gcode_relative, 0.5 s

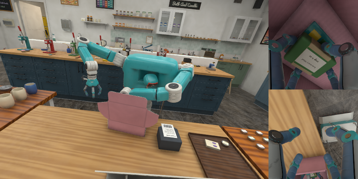R 310 -369 956, 0 0 -100, -59 81 1, 66, tips 0 -40 123, 39 0 123, 0 40 123, -40 0 123. L 361 -100 830, 0 0 -100, -100 -6 0, 51, tips 0 28 122, 46 0 123, 0 -36 123, -42 0 123. Base. Camera 1019 99 1387, -89 -20 -41, -26 96 9

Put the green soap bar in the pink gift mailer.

T2 G91 G1 X-0.3 Y0.1 Z-1.1 A0.0 B0.0 C0.0 S61.2
T2 M100 (thumb) 0.0 12.8 2.8
T2 M100 (index) 24.9 -4.0 3.7
T2 M100 (middle) 0.0 -22.0 4.3
T2 M100 (ring) -23.9 -4.0 4.1
